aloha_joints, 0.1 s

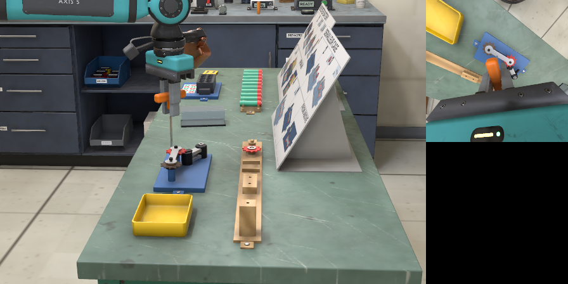R joints -16 -3 97 0 86 -27, 606 157 164, 0 0 -100, -69 73 0, 16. Camera 786 -1182 556, -6 94 -33, 100 6 -1
[-0.283, -0.049, 1.695, -0.004, 1.497, -0.476, 0.14]

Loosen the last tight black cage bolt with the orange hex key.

[-0.299, -0.044, 1.688, -0.003, 1.497, 0.056, 0.00]
